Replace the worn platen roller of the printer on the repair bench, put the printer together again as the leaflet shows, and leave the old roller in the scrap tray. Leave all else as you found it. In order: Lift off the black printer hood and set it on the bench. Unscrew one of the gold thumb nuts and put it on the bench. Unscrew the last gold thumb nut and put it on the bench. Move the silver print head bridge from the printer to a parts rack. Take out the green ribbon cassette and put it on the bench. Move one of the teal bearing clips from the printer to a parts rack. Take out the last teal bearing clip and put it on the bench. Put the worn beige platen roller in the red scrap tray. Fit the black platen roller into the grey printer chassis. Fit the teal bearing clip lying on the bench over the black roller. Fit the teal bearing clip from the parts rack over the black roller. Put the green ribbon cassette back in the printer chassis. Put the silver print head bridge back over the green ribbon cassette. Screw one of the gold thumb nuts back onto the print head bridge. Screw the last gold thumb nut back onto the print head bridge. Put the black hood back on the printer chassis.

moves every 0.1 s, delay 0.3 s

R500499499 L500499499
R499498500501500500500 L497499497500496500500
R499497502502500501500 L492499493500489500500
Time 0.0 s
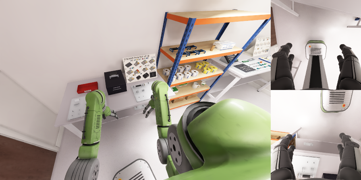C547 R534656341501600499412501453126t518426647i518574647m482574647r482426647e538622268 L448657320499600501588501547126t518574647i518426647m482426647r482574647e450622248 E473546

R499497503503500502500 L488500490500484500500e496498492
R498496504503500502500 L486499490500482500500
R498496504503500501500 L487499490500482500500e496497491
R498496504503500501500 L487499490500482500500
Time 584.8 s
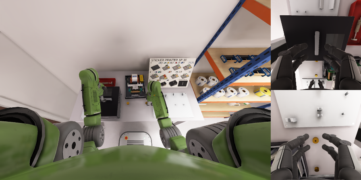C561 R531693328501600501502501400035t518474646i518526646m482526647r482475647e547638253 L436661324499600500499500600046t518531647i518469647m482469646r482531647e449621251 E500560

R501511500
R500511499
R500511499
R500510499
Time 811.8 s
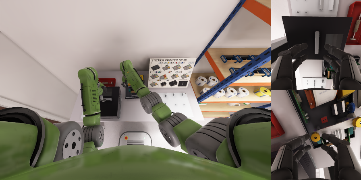C561 R483679360499600501598501479032t518476647i518524647m482523647r482476646e521616293 L436659324499600500499500600046t518531647i518469647m482469646r482531647e449619251 E500560

R501498499500494500500
hold
R501499499
hold
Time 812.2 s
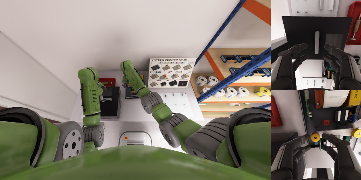C561 R484679360499600501600501501032t518476647i518524647m482523647r482476646e522616293 L436659324499600500499500600046t518531647i518469647m482469646r482531647e449619251 E500560

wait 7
Rt500505500i500494500m500495500r500505500
hold
Rt500505500i500494500m500495500
Rt500505500i500494499m500495500r500505500
Rt500499500i500494499m500495500
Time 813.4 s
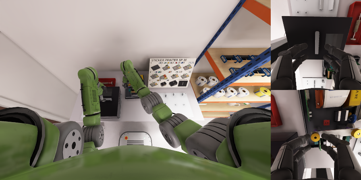C561 R484679360499600501600501502027t518479647i518522647m482521647r482479646e522616292 L436659324499600500499500600046t518531647i518469647m482469646r482531647e449619251 E500560

Rt500499500i500499500m500495500r500505500
Rm500495500r500505500
R501500499m500495500r500505500
Ri500499499m500495500r500505500
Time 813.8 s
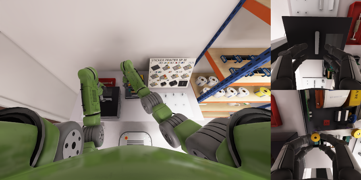C561 R484679360499600501600501501022t518480647i518518647m482515647r482484646e522616292 L436659324499600500499500600046t518531647i518469647m482469646r482531647e449619251 E500560

Rm500495500r500505500
Rm500494500r500505500
Rr500505500
Rt500503499i500497499m500498499r500502499
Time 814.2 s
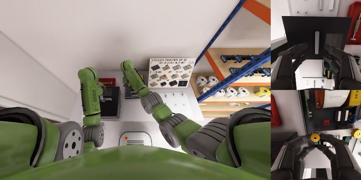C561 R484679360499600501600501501022t518479647i518518647m482510647r482490647e522616292 L436659324499600500499500600046t518531647i518469647m482469646r482531647e449619251 E500560

Rt500507498i500492497m500493496r500506496
Rt500510496i500487495m500488493r500511494
Rt500509497i500487495
Rt500509497r500511495
R501499498501504500500i500487496
R500499498501512500500
R499498499500517500500
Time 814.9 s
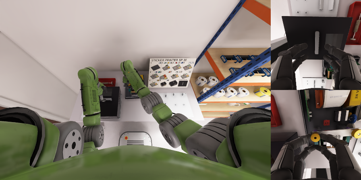C561 R484679360499600501600501502019t518481646i518517646m482505646r482493646e522616292 L436659324499600500499500600046t518531647i518469647m482469646r482531647e449619251 E500560

R498499499500519500500
R498499500500520500500
R498499499500520500500
R498499500500520500500
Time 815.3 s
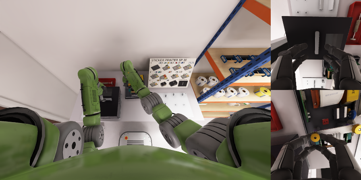C561 R484679360499600501599501488019t518481647i518516646m482505646r482493646e522617292 L436659324499600500499500600046t518531647i518469647m482469646r482531647e449619250 E500560

R498499500500520500500
R498499501500520501500
R498499501501519501500
R498499501501519500500
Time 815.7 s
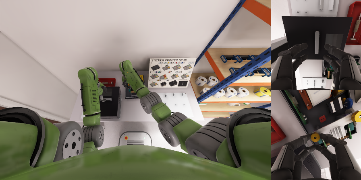C561 R482679360500600501592500460019t518481647i518517646m482505646r482493646e521616293 L436659324499600500499500600046t518531647i518469647m482469646r482531647e449619251 E500560

R498499501500519500500
R498499502500520500500
R499499502500520500500
R499498502500519500500
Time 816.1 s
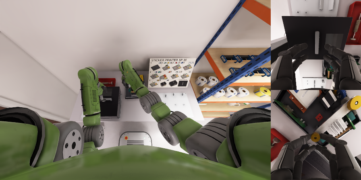C561 R481679361500600502577501437019t518482646i518517647m482505646r482493646e520617294 L436659324499600500499500600046t518531647i518469647m482469646r482531647e449619251 E500560

R499499502500519500500
R500499502501520500500
R500499502501520500500
R500499502500519501500
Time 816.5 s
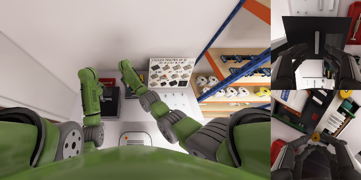C561 R480679362501600501557501418019t518482646i518517647m482505646r482493646e519616295 L436659324499600500499500600046t518531647i518469647m482469646r482531647e449619251 E500560

R500499502500519501500
R500499502500519500500
R500499502500519500500
R500499502500520500500
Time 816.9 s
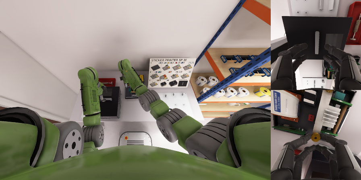C561 R480679363501600501531501405019t518482646i518517647m482505646r482493646e519616296 L436659324499600500499500600046t518531647i518469647m482469646r482531647e449619251 E500560

R501499502501520500500
R501498502501519500500
R501498503500519500500
R502499503500519500500
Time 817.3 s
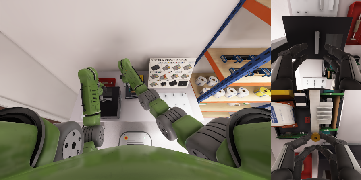C561 R479679364501600501504501400019t518482646i518517647m482505646r482493646e518615297 L436659324499600500499500600046t518531647i518469647m482469646r482531647e449619251 E500560

R502499503500520500500
R502499502501520500500
R503499502501519500500
R503499502500519500500
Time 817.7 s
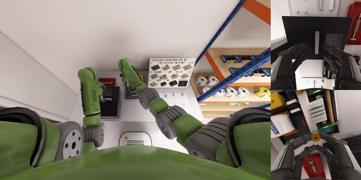C561 R480679365501600500476501403019t518482646i518518647m482505646r482493646e518614298 L436659324499600500499500600046t518531647i518469647m482469646r482531647e449619251 E500560

R502498502500519500500
R502498503500519500500
R503499503501519500500
R503499503501520500500
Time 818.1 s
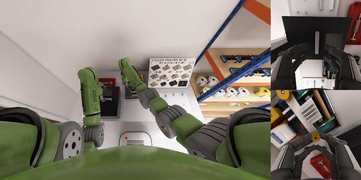C561 R480679366501600500450501414019t518482646i518518647m482505646r482493646e518614299 L436659324499600500499500600046t518531647i518469647m482469646r482531647e449619251 E500560

R503498502501520500500t500506498i500485494
R503498502500519500500
R504498503500519500500
R504498503500519500500
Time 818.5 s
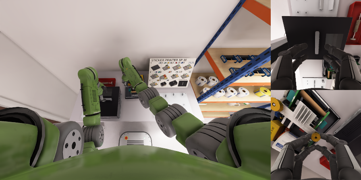C561 R481679368502600500428501431019t518483646i518518647m482505646r482493646e518614300 L436659324499600500499500600046t518531647i518469647m482469646r482531647e449619251 E500560

R504498502501519500500
R504498502501519500500
R505498501500520500500
R505498501500520500500
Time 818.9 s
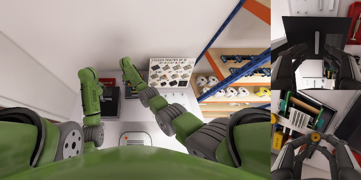C561 R482679368501600499411501454019t518482647i518517647m482505646r482493646e519614300 L436659324499600500499500600046t518531647i518469647m482469646r482531647e449619251 E500560

R504498501501519500500
R504498501501519500500
R505498500500520500500
R505498500500520501500
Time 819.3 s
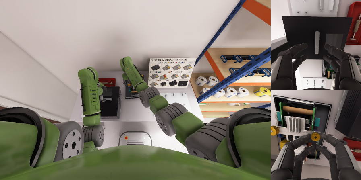C561 R483679369501600499402501480019t518482647i518517647m482505646r482493646e519614300 L436659324499600500499500600046t518531647i518469647m482469646r482531647e449619251 E500560

R505498500500519501500
R505498500500519500500
R505498499500519500500
R505498499500520500500
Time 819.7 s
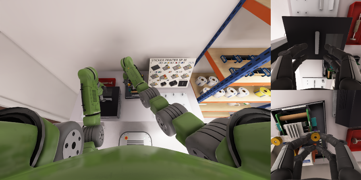C561 R484679369501600499400501508019t518482647i518517646m482505646r482493646e520615300 L436659324499600500499500600046t518531647i518469647m482469646r482531647e449619251 E500560

R505498499500520500500
R505498499500520500500
R505498498501519500500
R504498498501515500500
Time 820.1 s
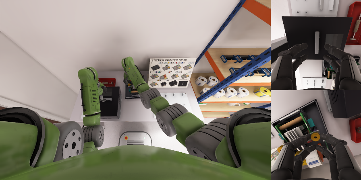C561 R485679369500600499406501535019t518481647i518517646m482505646r482493646e521616299 L436659324499600500499500600046t518531647i518469647m482469646r482531647e449619251 E500560

R503498499500508500500
hold
hold
Rt500506498i500490497m500492497r500508497
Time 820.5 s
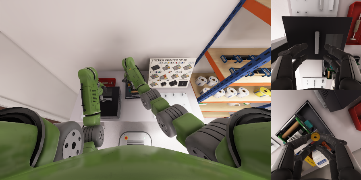C561 R487679368500600499419500558019t518481647i518517646m482505646r482493646e522618298 L436659324499600500499500600046t518531647i518469647m482469646r482531647e449619251 E500560

Rt500502499i500497499m500497499r500503499
Rt500499500i500501500m500501500r500499500
Rt500499500i500501500r500499500
Rt500498500i500502500m500502500r500498500
Rt500498500i500502500m500502500r500498500
Rt500495500i500505500m500507500r500493500
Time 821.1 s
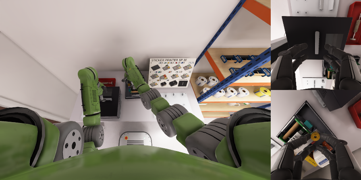C561 R487679368500600499420501560022t518480647i518518647m482506646r482493646e521617299 L436659324499600500499500600046t518531647i518469647m482469646r482531647e449619251 E500560

Rt500495500i500506500m500515500r500486500
Rt500498500i500503500m500514501
Rt500501500
Rr500496501
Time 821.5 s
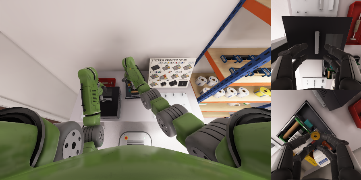C561 R487679368500600499420501560030t518476647i518522647m482511646r482488646e521617299 L436659324499600500499500600046t518531647i518469647m482469646r482531647e449619250 E500560

Rm500502500
R501499499500498500500
R500499499500492500500
R499499500500485500500m500501500
R498499500500480500500
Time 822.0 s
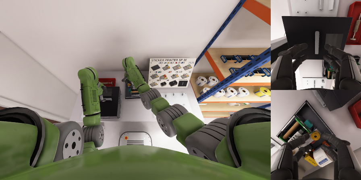C561 R487679368500600499420501560032t518476647i518524647m482523647r482477647e521617299 L436659324499600500499500600046t518531647i518469647m482469646r482531647e449619250 E500560

R498499500500479500500
R498500500500480500500
R498499500501480500500
R498499499501479500500
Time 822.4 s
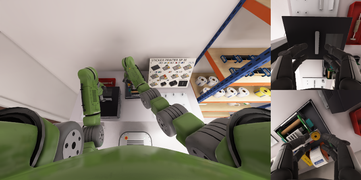C561 R486679369500600499410501544032t518476647i518524647m482524647r482476647e521616299 L436659324499600500499500600046t518531647i518469647m482469646r482531647e449619250 E500560

R498499499500479500500
R498499499500480500500
R498499499500480500500
R498500499500480500500
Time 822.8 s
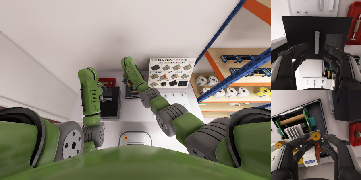C561 R485679369501600499401501516032t518476647i518524647m482524647r482476647e520615299 L436659324499600500499500600046t518531647i518469647m482469646r482531647e449619250 E500560

R498499499500480500500
R498499498500480500500
R498499497500480500500
R498500497500480500500
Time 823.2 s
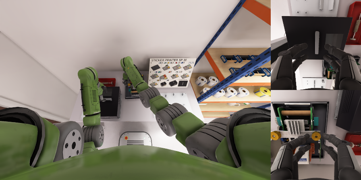C561 R483679369501600499401501487032t518476647i518524647m482524647r482476647e519614300 L436659324499600500499500600046t518531647i518469647m482469646r482531647e449619250 E500560

R498499498500480500500
R498499498500480500500
R498498498500480500500
R499499497500480500500
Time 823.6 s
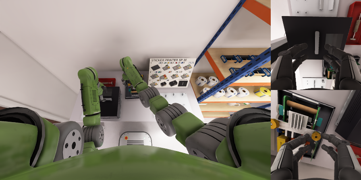C561 R482679369502600500409501459032t518476647i518524647m482524647r482476647e519614300 L436659324499600500499500600046t518531647i518469647m482469646r482531647e449619250 E500560

R499499496500479500500
R499500495500479500500
R499499496500480500500
R499499496500480500500
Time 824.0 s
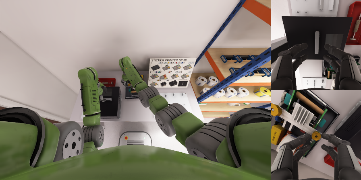C561 R481679368502600500424501435032t518476647i518524647m482524647r482476647e518613300 L436659324499600500499500600046t518531647i518469647m482469646r482531647e449619250 E500560

R499499496500480500500
R500500496500480501500
R500499496500480501500
R500499496500480500500
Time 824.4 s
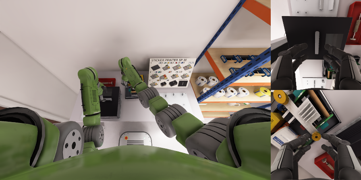C561 R480679367502600500446501416032t518476647i518524647m482524647r482476647e518613299 L436659324499600500499500600046t518531647i518469647m482469646r482531647e449619250 E500560

R500499495500480500500
R501500495500480500500
R501499496500480500500
R501499496500480500500
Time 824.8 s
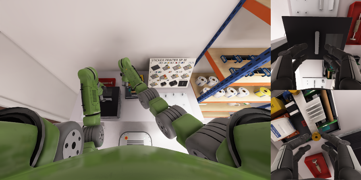C561 R479679366501600500473501404032t518476647i518524647m482524647r482476647e518614298 L436659324499600500499500600046t518531647i518469647m482469646r482531647e449619250 E500560

R501499496500480500500
R501499495500480500500
R501498495500479500500
R502499495501479500500
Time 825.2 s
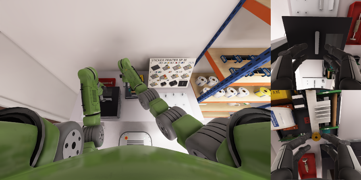C561 R479679364501600501502501400032t518476647i518524647m482524647r482476647e518614297 L436659324499600500499500600046t518531647i518469647m482469646r482531647e449619251 E500560

R502500496500480500500
R502499497500480500500
R503499497500480500500
R503500496500480500500
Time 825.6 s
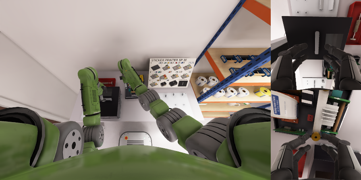C561 R480679363501600501531501405032t518476647i518524647m482524647r482476647e519615296 L436659324499600500499500600046t518531647i518469647m482469646r482531647e449619251 E500560

R503499496500480500500
R503500496500480500500
R503499496500480500500
R503499497500480500500
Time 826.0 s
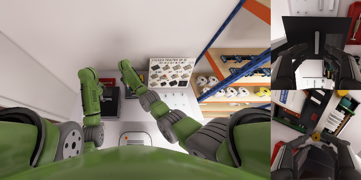C561 R480679362501600502557501418032t518476647i518524647m482524647r482476647e519616295 L436659324499600500499500600046t518531647i518469647m482469646r482531647e449619251 E500560

R503499497500480500500
R504499497500480500500
R504499497500480500500
R504499497500480500500
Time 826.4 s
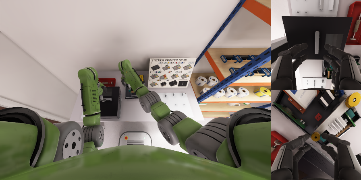C561 R481679361500600501578501437032t518476647i518524647m482524647r482476647e520616294 L436659324499600500499500600046t518531647i518469647m482469646r482531647e449619251 E500560

R504499498500480500500
R504499499500480500500
R504499499500479500500
R504500498500479500500
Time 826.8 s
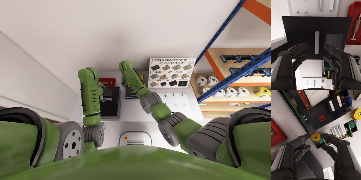C561 R482679360500600501593500462032t518476647i518524647m482524647r482476647e521616293 L436659324499600500499500600046t518531647i518469647m482469646r482531647e449619251 E500560

R504499498500481500500
R503499499500488500500
R502499499
hold
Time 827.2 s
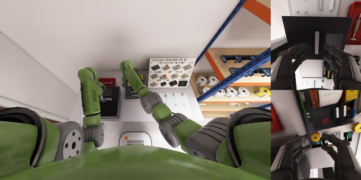C561 R484679360500600501600500491032t518476647i518524647m482524647r482476647e521616292 L436659324499600500499500600046t518531647i518469647m482469646r482531647e449619251 E500560

hold
Rt500506500i500494500m500494500r500506500
hold
Rt500506500i500494500m500494500r500506500
Rt500501500i500494500m500494500r500506500
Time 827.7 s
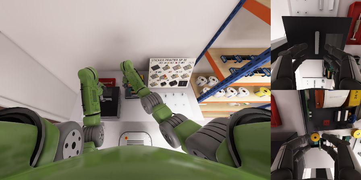C561 R484679360500600501600500502032t518476647i518524647m482524647r482476647e522616292 L436659324499600500499500600046t518531647i518469647m482469646r482531647e449619251 E500560

Ri500499500m500494500r500506500
Rm500494499r500506499
Rt500501499m500494500r500506500
Rm500495500r500506500
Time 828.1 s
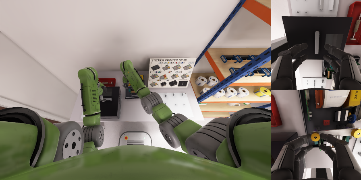C561 R484679360500600501600500502022t518481647i518518647m482517647r482483647e522616292 L436659324499600500499500600046t518531647i518469647m482469646r482531647e449619251 E500560

Rm500495500r500505500
Rm500494500r500506500
Rt500503499i500495498m500497498r500503498
Rt500507498i500490496m500493496r500507496
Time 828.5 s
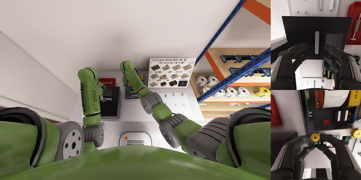C561 R484679360500600501600500502022t518480647i518519647m482510647r482490647e522616292 L436659324499600500499500600046t518531647i518469647m482469646r482531647e449619251 E500560

Rt500510497i500485495m500489494r500511494
hold
Rr500511495
hold
Ri500487495
R500499499500504500500
R499499499500512501500
R498499500500517501500
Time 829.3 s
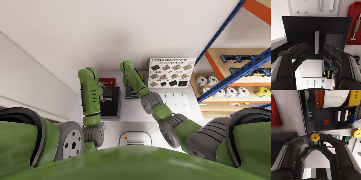C561 R484679360500600501600500501019t519481647i518517647m482506646r482495646e522616292 L436659324499600500499500600046t518531647i518469647m482469646r482531647e449619251 E500560

R498499500500519500500
R498499500500520500500
R498499500500520500500
R498499500501520500500
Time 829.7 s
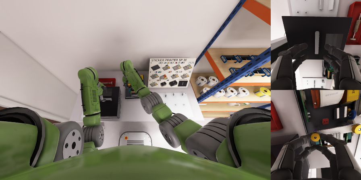C561 R483679360499600501599501488019t518481647i518517647m482506646r482495646e521616292 L436659324499600500499500600046t518531647i518469647m482469646r482531647e449619251 E500560

R498499501501520500500
R499499501500519500500
R499499501500519500500
R499499501500519500500
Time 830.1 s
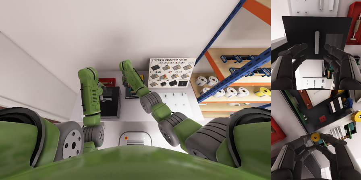C561 R482679360500600501592501460019t518482647i518517647m482506646r482495646e521616293 L436659324499600500499500600046t518531647i518469647m482469646r482531647e449619251 E500560

R499499501500520500500
R499499501500520500500
R499499502501520500500
R499499502501519500500
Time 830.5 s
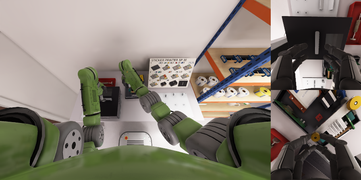C561 R481679361500600501577501437019t518482647i518517647m482506646r482495646e520616294 L436659324499600500499500600046t518531647i518469647m482469646r482531647e449619251 E500560

R499499502500519500500
R499499502500519501500
R500499502500520501500
R500499502500520500500
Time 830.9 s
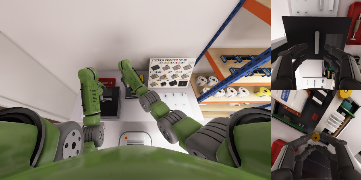C561 R480679362501600502556501417019t518482647i518517647m482506646r482495646e519616295 L436659324499600500499500600046t518531647i518469647m482469646r482531647e449619251 E500560

R500499502500519500500
R500499502501519500500
R501499503501519500500
R501499503500519500500
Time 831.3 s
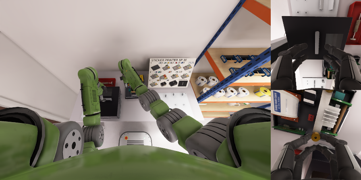C561 R480679363501600501531501405019t518482647i518518647m482506646r482495646e519615296 L436659324499600500499500600046t518531647i518469647m482469646r482531647e449619251 E500560

R501499503500520500500
R501499503500520500500
R502499502501519500500
R502499502501519500500
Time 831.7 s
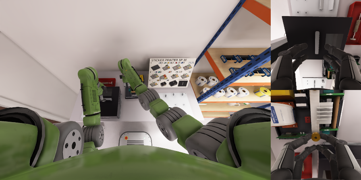C561 R479679364501600501504501400019t518482647i518518647m482506646r482495646e518615297 L436659324499600500499500600046t518531647i518469647m482469646r482531647e449619251 E500560

R502499502500519500500
R502499503500520500500
R502499502500520501500
R502499502500519500500
